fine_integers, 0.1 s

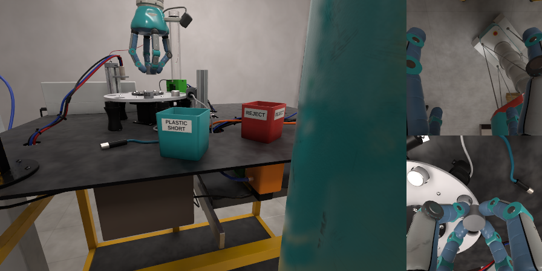R 485 -453 166, 8 1 -100, 51 86 5, 20, tips 0 -17 122, 17 0 122, 0 17 122, -17 0 122. L 420 -8 248, 0 0 -100, 0 -100 0, 126, tips 0 73 123, 73 0 123, 0 -73 123, -73 0 123. Camera 123 -81 149, 47 -83 -30, -87 -50 0
48453,-45304,16598,8121,29578,428,1971,0,-1655,12233,1658,0,12246,0,1655,12233,-1657,0,12234,41972,-764,24752,31411,16,-16,12610,0,7273,12311,7281,0,12307,0,-7280,12308,-7281,0,12308

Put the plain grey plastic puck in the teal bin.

46471,-44309,17453,8166,29646,407,509,0,-640,11744,150,0,11465,0,168,11465,-162,0,11464,41978,-762,24746,31409,15,3,12610,0,7273,12311,7282,0,12307,0,-7280,12308,-7281,0,12307
